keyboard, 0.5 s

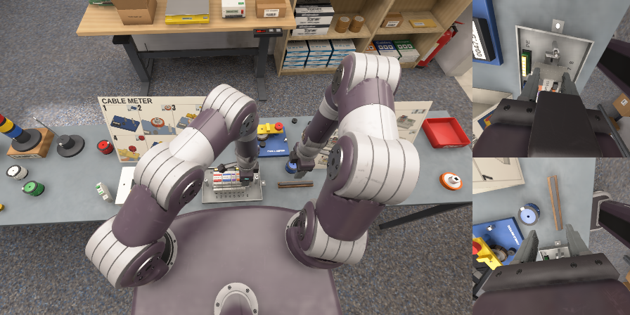R 232 770 353, 0 100 0, 5 0 -100, 55. L 34 827 337, 0 100 0, 4 0 -100, 44. Base. Camera 904, 0 89 46, 100 0 0

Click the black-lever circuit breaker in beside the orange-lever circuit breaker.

L> a1 f11 s1 x10
